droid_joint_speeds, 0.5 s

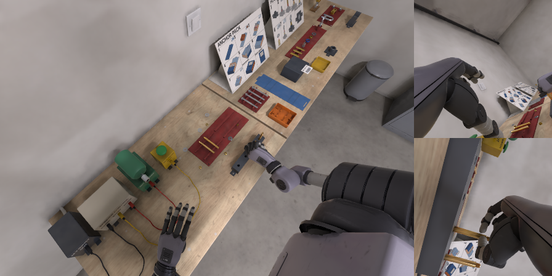R joints -45 34 85 -122 -43 92, 258 -482 889, 54 -79 -27, 84 52 15, 0, tips 16 35 109, 22 56 110, 5 45 65, -12 42 57, -28 40 52. L joints -28 -9 116 94 -75 -95, 275 -42 994, 31 -85 -43, -15 40 -91, 96, tips 15 12 123, 26 -105 124, 5 -106 125, -16 -106 122, -40 -102 103. Torso joints 576. Base. Head -52 63. Camera 199 -50 1669, 28 -36 -89, -78 -62 0

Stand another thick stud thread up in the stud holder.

[0.00, 0.00, 0.00, 0.00, 0.00, 0.00, 0.93, 0.000, -0.005, 0.000, 0.002, 0.007, 0.000, 0.000, -0.002, 0.016, 0.000, -0.003, 0.015, 0.000, -0.002, 0.010, 0.00, 0.00, 0.00, 0.00, 0.00, 0.00, 0.00, 0.000, 0.000, 0.000, 0.000, 0.000, 0.000, 0.000, 0.000, 0.000, 0.000, 0.000, 0.000, 0.000, 0.000, 0.000, 0.000, 0.000, 0.000, 0.000, 0.00, 0.00]
